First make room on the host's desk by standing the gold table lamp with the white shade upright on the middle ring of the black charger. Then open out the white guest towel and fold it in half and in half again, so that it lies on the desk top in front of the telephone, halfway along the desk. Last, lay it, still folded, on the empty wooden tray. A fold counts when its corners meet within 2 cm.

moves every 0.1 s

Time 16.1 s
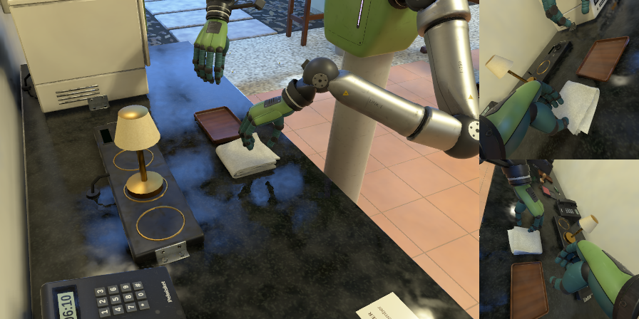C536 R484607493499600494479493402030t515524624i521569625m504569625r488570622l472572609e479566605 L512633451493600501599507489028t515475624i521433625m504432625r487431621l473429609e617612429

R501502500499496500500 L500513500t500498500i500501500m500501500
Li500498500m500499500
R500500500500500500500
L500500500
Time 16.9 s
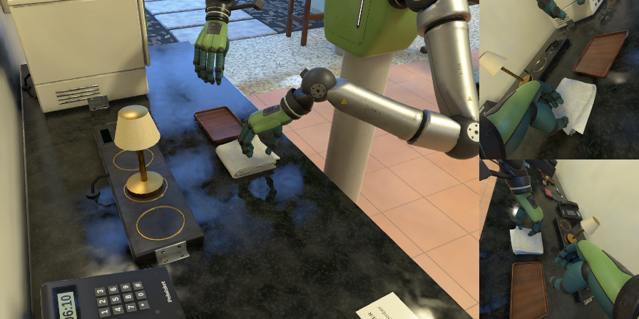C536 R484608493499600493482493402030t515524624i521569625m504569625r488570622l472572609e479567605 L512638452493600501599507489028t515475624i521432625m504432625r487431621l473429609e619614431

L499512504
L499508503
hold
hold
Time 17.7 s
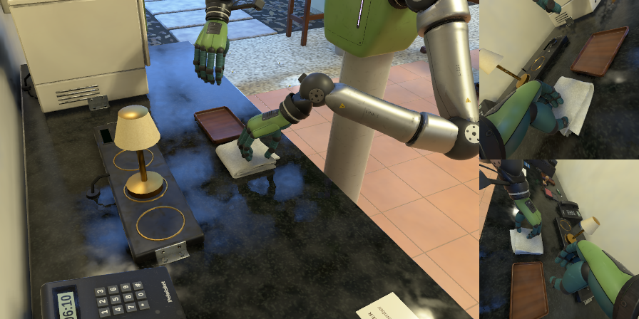C536 R484608493499600493482493402030t515524624i521569625m504569625r488570622l472572609e479567605 L511641453493600501599507489028t515475624i521432625m504432625r487431621l473429609e619615432

L500502500
hold
hold
hold
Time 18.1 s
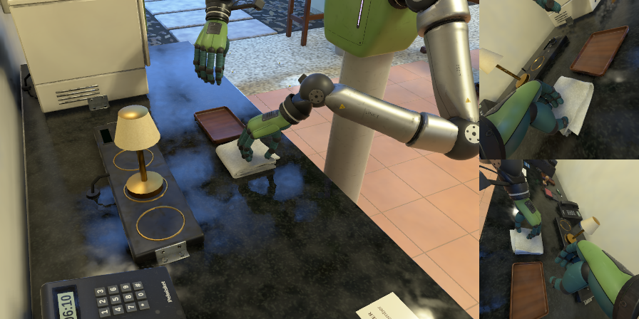C536 R484608493499600493482493402030t515524624i521569625m504569625r488570622l472572609e479567605 L511642453493600501599507489028t515475624i521432625m504432625r487431621l473429609e619615432

hold
hold
L500501500
hold
L500501500
L500501500t501499500
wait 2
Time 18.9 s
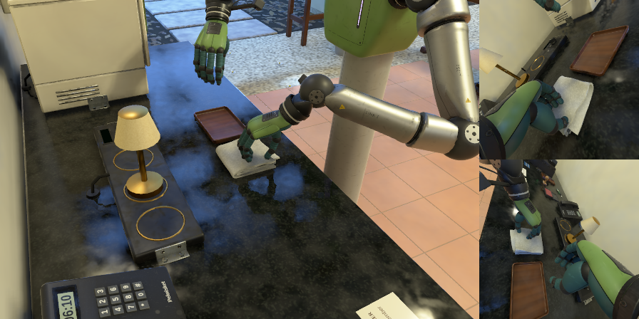C536 R484608493499600493482493402030t515524624i521569625m504569625r488570622l472572609e479567605 L511642453493600501599507489028t515474624i521432625m504432625r487431621l473429609e619615432

hold
L500501500
hold
hold
L500501500t500501500
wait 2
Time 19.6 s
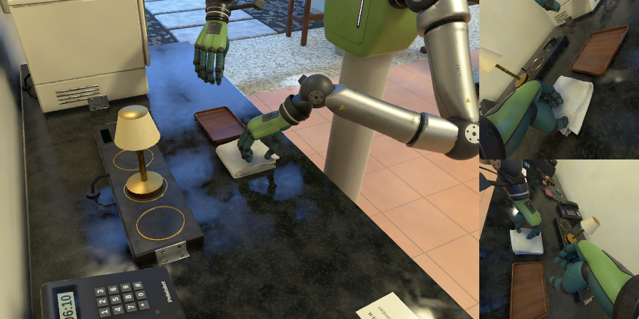C536 R484608493499600493482493402030t515524624i521569625m504569625r488570622l472572609e479567605 L511642453493600501599507489028t515475624i521432625m504432625r487431621l473429609e619615432

Lt500499500i500501500m500501500r500501500l500502500
Lt500496500i500504500m500505500r500505500l500505500
L499501500
Lt500496500i500504500m500505500r500505500l500505500
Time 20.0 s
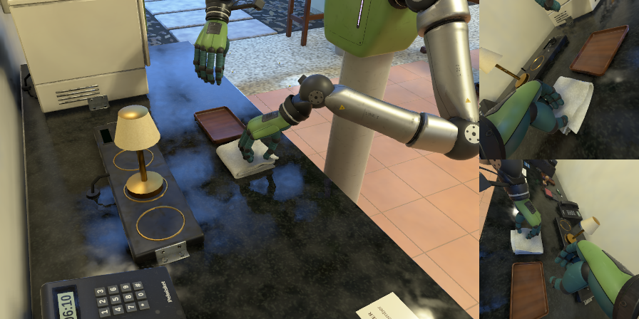C536 R484608493499600493482493402030t515524624i521569625m504569625r488570622l472572609e479567605 L511642453493600501599507489022t515472624i521435625m504436625r487435621l473433609e619615432

L500501500t500496500i500505500m500505500r500505500l500505500
Lt500496500m500505500r500505500l500505500
Lt500495500i500505500m500505500r500505500l500505500
L500502500t500495500i500505500m500505500r500505500l500505500
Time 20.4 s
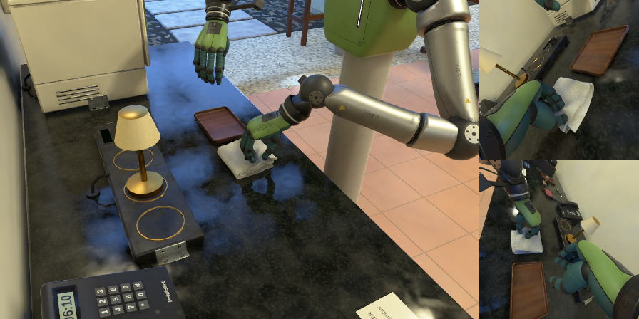C536 R484608493499600493482493402030t515524624i521569625m504569625r488570622l472572609e479567605 L511642453493600501599507489013t515468625i521440626m504441626r487441622l473440609e619615432

Lt500495500i500505500m500505500r500505500l500505500
L500501500t500494500i500506500m500506500r500505500l500505500
Lt500493500i500506500m500506500r500505500l500505500
Lt500492499i500507499m500507499r500506500l500505500
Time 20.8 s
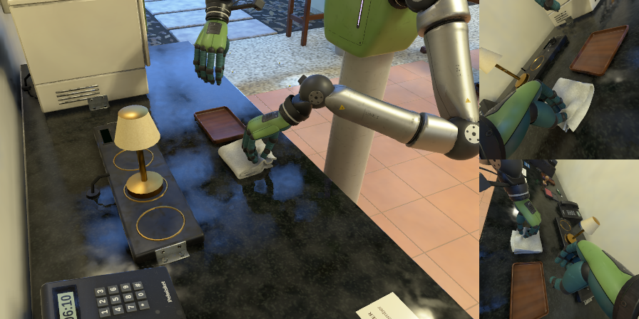C536 R484608493499600493482493402030t515524624i521569625m504569625r488570622l472572609e479567605 L511642453493600501599507489006t515466626i521444626m504445626r487446622l472445609e619615433

Lt500491499i500508499m500508499r500506500l500505500
Lt499496498i500507498r500505500l500504500
Lt500491498m501504498l500503500
Lt501477492i498510496m501508496
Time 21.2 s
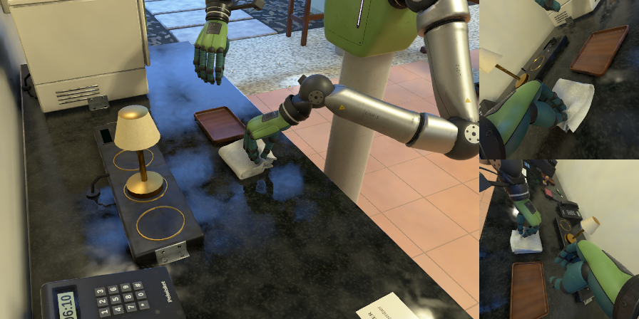C536 R484608493499600493482493402030t515524624i521569625m504569625r488570622l472572609e479567605 L511642453493600501599507489003t515466626i522448626m503449627r487452622l472450609e619615432

Lt503464485i498516493m502510494
Lt504459480i497520491m502512493
hold
hold
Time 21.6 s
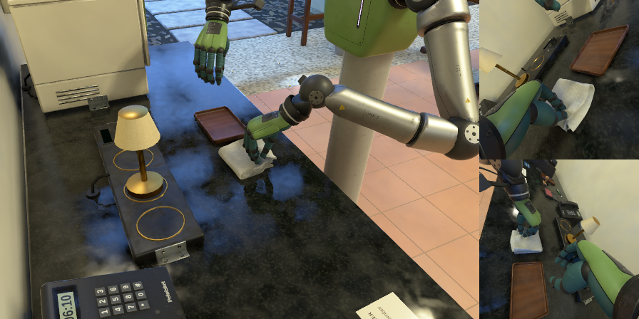C536 R484608493499600493482493402030t515524624i521569625m504569625r488570622l472572609e479567605 L511642453493600501599507489000t516464626i521449626m508449626r487452622l472451609e619615432

L500501500m497512494
hold
hold
hold
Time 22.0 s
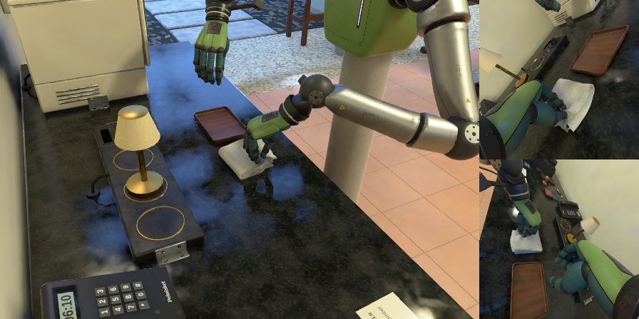C536 R484608493499600493482493402030t515524624i521569625m504569625r488570622l472572609e479567605 L511642453493600501599507489000t516464626i522449626m505449626r487453622l472451609e619615432

L500495500
L500487500
L500481500
L500479500
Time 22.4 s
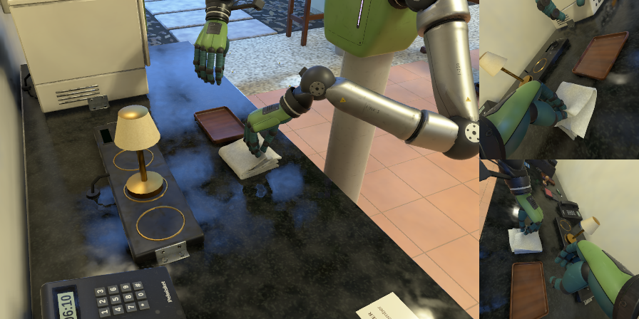C536 R484608493499600493482493402030t515524624i521569625m504569625r488570622l472572609e479567605 L511636453493600501599507490000t516464626i522449626m505449626r487453622l472451609e618614431

L500480500
L500484500
L500490500
hold
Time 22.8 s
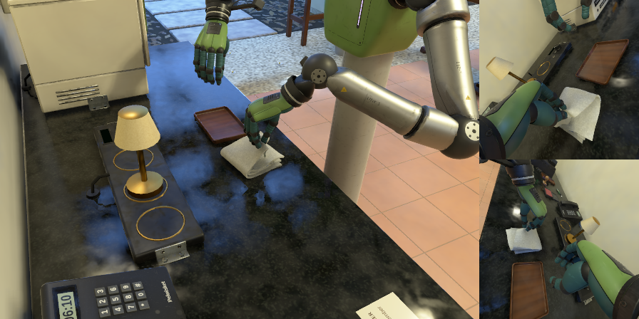C536 R484608493499600493482493402030t515524624i521569625m504569625r488570622l472572609e479567605 L511630453493600501599507490000t516464626i522449626m505449626r487453622l472451609e616612429

hold
hold
L498492500
L496481500
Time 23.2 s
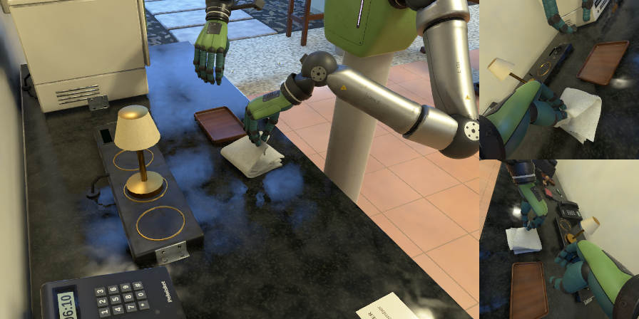C536 R484608493499600493482493402030t515524624i521569625m504569625r488570622l472572609e479567605 L511628453493600501599507490000t516464626i522449626m505449626r487453622l472451609e615612429

L492467500
L490457500
L489451499
L489450499
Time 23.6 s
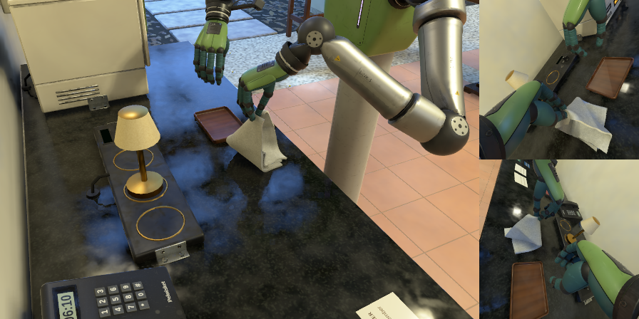C536 R484608493499600493482493402030t515524624i521569625m504569625r488570622l472572609e479567605 L506609453493600501599507490000t516464626i522449626m505449626r487453622l472451609e604607425

L489450499
L488450500
L488450500
L489453500499500500500
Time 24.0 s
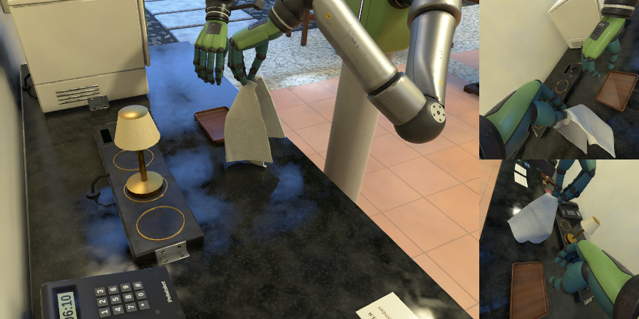C536 R484608493499600493482493402030t515524624i521569625m504569625r488570622l472572609e479567605 L501587453493600501599507490000t516464626i522449626m505449626r487453622l472451609e588598422

L492464500
L494475500
L497488500
hold
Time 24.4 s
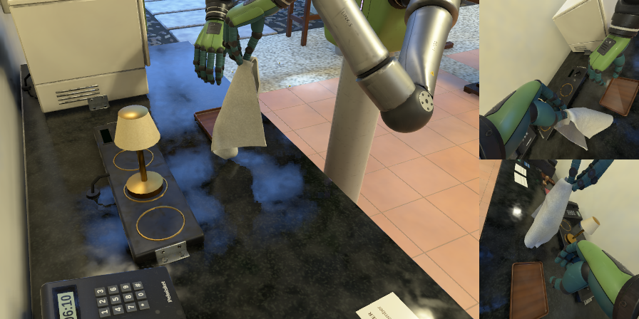C536 R484608493499600493482493402030t515524624i521569625m504569625r488570622l472572609e479567605 L499578453493600501599507490000t516464626i522449626m505449626r487453622l472451609e580591422

hold
hold
hold
hold
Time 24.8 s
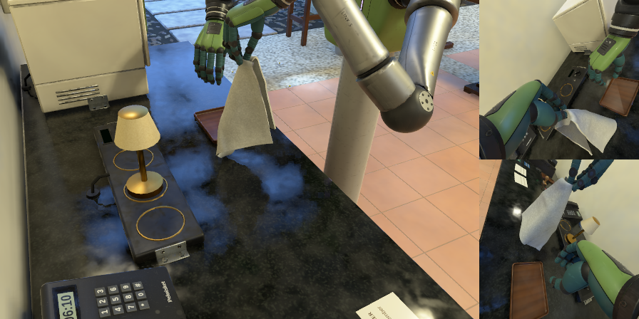C536 R484608493499600493482493402030t515524624i521569625m504569625r488570622l472572609e479567605 L499578453493600501599507490000t516464626i522449626m505449626r487453622l472451609e580591422

hold
hold
hold
hold
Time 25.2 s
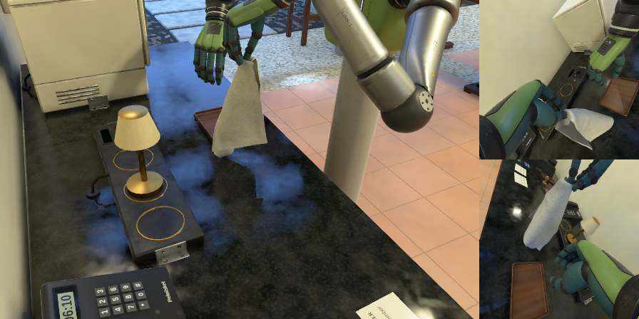C536 R484608493499600493482493402030t515524624i521569625m504569625r488570622l472572609e479567605 L499578453493600501599507490000t516464626i522449626m505449626r487453622l472451609e580591422

hold
hold
hold
hold
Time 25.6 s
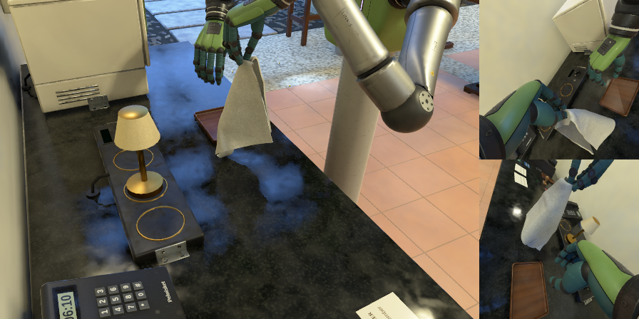C536 R484608493499600493482493402030t515524624i521569625m504569625r488570622l472572609e479567605 L499578453493600501599507490000t516464626i522449626m505449626r487453622l472451609e580591422

hold
hold
hold
hold
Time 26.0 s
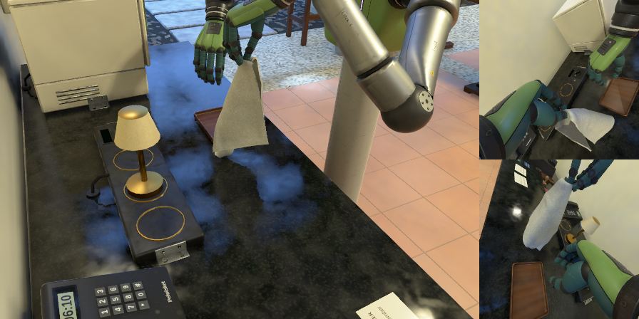C536 R484608493499600493482493402030t515524624i521569625m504569625r488570622l472572609e479567605 L499578453493600501599507490000t516464626i522449626m505449626r487453622l472451609e580591422

hold
hold
hold
hold
